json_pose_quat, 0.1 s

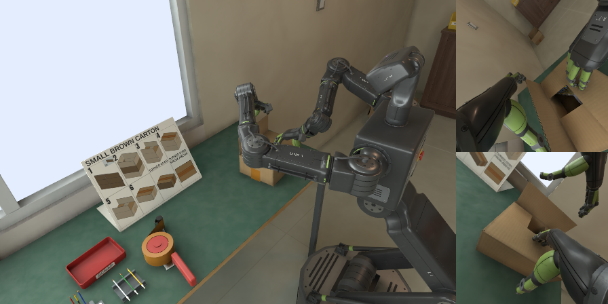R 404 -26 110, 10 0 -99, 99 -2 10, 96, tips 15 -13 123, 21 106 124, 3 112 124, -12 106 122, -28 104 102. L 563 -17 215, 22 0 -97, 2 100 0, 96, tips 16 36 107, 21 -130 107, 4 -131 108, -12 -130 104, -31 -125 83. Base. Camera -120 1002 942, 52 -62 -58, -79 -61 -6
{"right": {"position": [0.404, -0.026, 0.110], "rotation": [0.037, 0.713, 0.699, 0.037], "gripper": 0.096, "thumb": [0.015, -0.013, 0.123], "index": [0.021, 0.106, 0.124], "middle": [0.003, 0.112, 0.124], "ring": [-0.012, 0.106, 0.122], "little": [-0.028, 0.104, 0.102]}, "left": {"position": [0.563, -0.017, 0.215], "rotation": [0.113, 0.011, 0.994, -0.001], "gripper": 0.096, "thumb": [0.016, 0.036, 0.107], "index": [0.021, -0.130, 0.107], "middle": [0.004, -0.131, 0.108], "ring": [-0.012, -0.130, 0.104], "little": [-0.031, -0.125, 0.083]}, "base": [0.000, 0.000, 0.000]}

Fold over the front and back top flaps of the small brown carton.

{"right": {"position": [0.402, -0.027, 0.106], "rotation": [0.031, 0.714, 0.699, 0.030], "gripper": 0.091, "thumb": [0.015, -0.012, 0.123], "index": [0.022, 0.105, 0.124], "middle": [0.003, 0.101, 0.126]}, "left": {"position": [0.588, -0.014, 0.200], "rotation": [0.181, 0.011, 0.983, 0.000], "middle": [0.004, -0.130, 0.109], "little": [-0.030, -0.124, 0.084]}}
